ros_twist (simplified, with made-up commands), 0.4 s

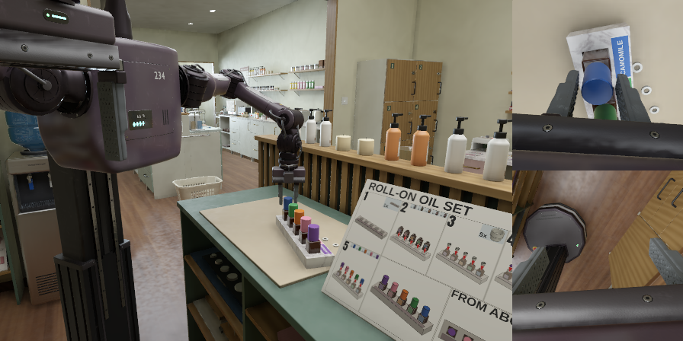R 402 -400 426, 0 0 -100, 0 -100 0, 110. L 293 472 107, 0 0 -100, 93 37 0, 39. Base. Camera 666 -571 478, -42 88 -23, 90 43 -1

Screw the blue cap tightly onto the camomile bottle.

right_twist: {linear: {x: 0.000, y: 0.000, z: 0.000}, angular: {x: 0.00, y: 0.00, z: 0.00}}
right_gripper: {position: 0.110}
left_twist: {linear: {x: -0.001, y: -0.001, z: 0.000}, angular: {x: 0.00, y: 0.00, z: 0.63}}
left_gripper: {position: 0.022}
cmd_vel: {linear: {x: 0.000, y: 0.000}, angular: {z: 0.000}}
